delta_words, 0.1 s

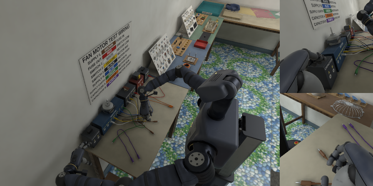R 97 1101 844, 41 91 -9, -23 1 -97, 13, tips 17 27 106, 17 67 107, 6 43 74, -10 40 66, -22 39 59. L -282 1013 511, 36 80 48, 13 47 -87, 96, tips 15 12 123, 21 -106 124, 4 -106 125, -13 -107 122, -28 -104 102. Camera 1166, 1 70 71, 100 -1 0

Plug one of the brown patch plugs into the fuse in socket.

R down 9 near 21 cw 9 open 1t499500500i500500500m500500500r500500500l501500500 L right 0 tipaway 0
